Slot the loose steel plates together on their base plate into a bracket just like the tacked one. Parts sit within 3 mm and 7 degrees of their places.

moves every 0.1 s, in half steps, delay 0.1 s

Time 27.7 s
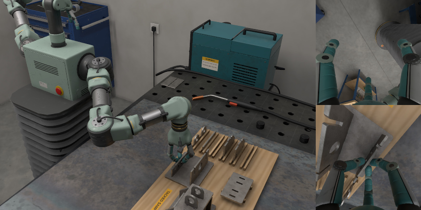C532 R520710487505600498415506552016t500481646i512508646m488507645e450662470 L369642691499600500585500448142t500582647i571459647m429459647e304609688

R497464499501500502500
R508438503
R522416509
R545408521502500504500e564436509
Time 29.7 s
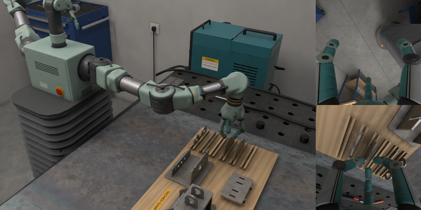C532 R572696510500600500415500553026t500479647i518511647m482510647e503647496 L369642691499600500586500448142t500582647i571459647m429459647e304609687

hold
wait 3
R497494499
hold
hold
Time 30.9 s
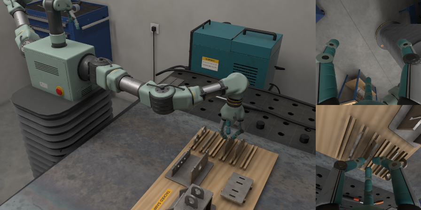C532 R572698510500600500415500553020t500482647i516509647m485509647e503647496 L369642691499600500585500448142t500582647i571459647m429459647e304609687

R496526497t500505500i495497500m505497500
R498518496t500506500i495497500m505497500
R498510496t500501499i495497499m501499499
Rt500500499i495496499
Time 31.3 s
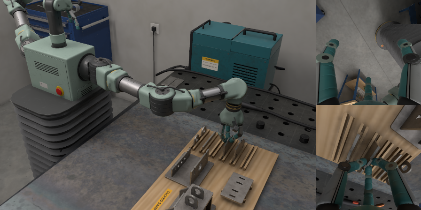C532 R571703510500600500415500553010t500487647i511507647m489507647e502648496 L369642691499600500585500448142t500582647i571459647m429459647e304609687

Ri495496499
Ri495496500m499500500
Rt500510495i490493493m510494494
Rt500518490i481488484m520488486
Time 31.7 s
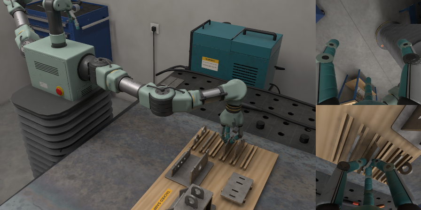C532 R571704509500600500415500553007t500486647i507505648m490506646e502649496 L369642691499600500585500448142t500582647i571459647m429459647e304609687

Rt500525485i475483476m527484479
Rt500523486i476484478
R496482502500498500500
R496458500500494500500i476484478
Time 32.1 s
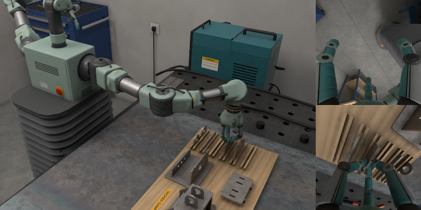C532 R572704509500600500415500553001t500488646i504504646m494505644e502649496 L369642691499600500585500448142t500582647i571459647m429459647e304609687

R488428494500484500500
R476398483500466500500
R457384465500448500500m523486481e471452476
R438388448500430500500
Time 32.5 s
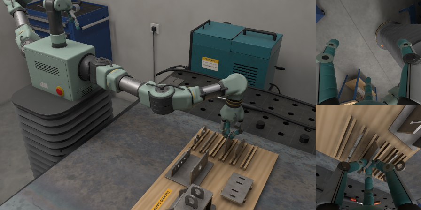C532 R571696509500600500411500547001t500488646i504504646m494504644e502645495 L369642691499600500585500448142t500582647i571459647m429459647e304609687

R424404434500420500500
R416426425500416500500
R412442422500414500500
R409456421500414500500e409460448
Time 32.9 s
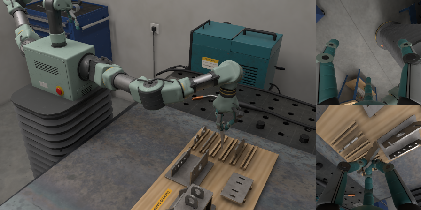C532 R560680499500600500400500507001t500488646i504504646m494504644e492636488 L369642691499600500585500448142t500582647i571459647m429459647e303609687

R407466420500414500500e408470451
R403474417501414502500e403472455
R400484415501414502500
R395496408501414502500
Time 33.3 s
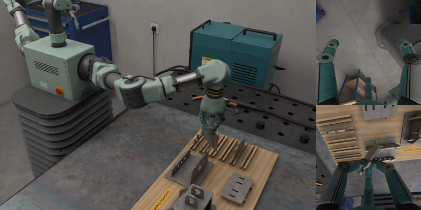C532 R545674486500600499408500460001t500488646i504504646m494504644e477630479 L369642691499600500585500448142t500582647i571459647m429459647e304609687

R402510414500422500500
R416524425502438499500
R438534448502454499500
R460538466500468500500e464526484
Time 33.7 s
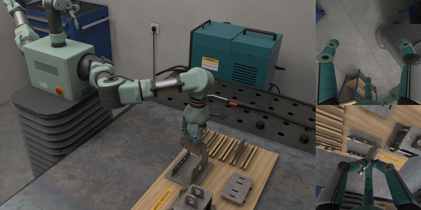C532 R531675474500600499431500427001t500488646i504504646m494505644e460628474 L369642691499600500585500448142t500582647i571459647m429459647e304609688

R479532483500480500500
R489518492
R495506498
hold
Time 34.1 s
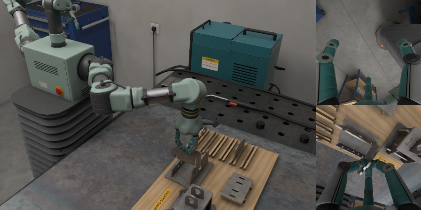C532 R525682468500600500445500416001t500488646i504504646m494504644e455632471 L369642691499600500585500448142t500582647i571459647m429459647e304609688

hold
hold
R497498499504498503500
R496502497508498503500
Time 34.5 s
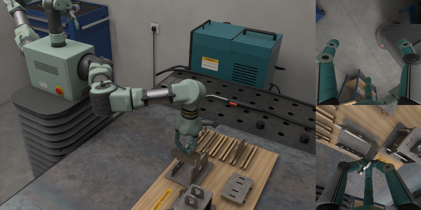C532 R525682468500600500446500416001t500488646i504504646m494504644e455632471 L369642691499600500585500448142t500582647i571459647m429459647e304609688

R496504497
R497506499
R496510500
R496518500
